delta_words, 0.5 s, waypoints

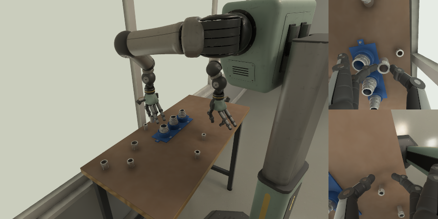R 276 560 946, 1 100 -2, 63 -2 -78, 38, tips 0 -29 145, 23 103 129, 0 27 146, -23 103 129. L -99 529 999, 0 100 -2, -64 2 77, 24, tips 0 23 145, 23 -86 142, 0 -19 146, -23 -87 141. Base. Camera 645, -2 44 90, 100 5 0

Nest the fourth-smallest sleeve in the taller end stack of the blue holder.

R right 0 tipaway 0t500500500i500500500m500500500r500501500 L right 106 up 21 away 71 tipaway 0 close 14t500491497i500497498m500514495r500507504 B500500500
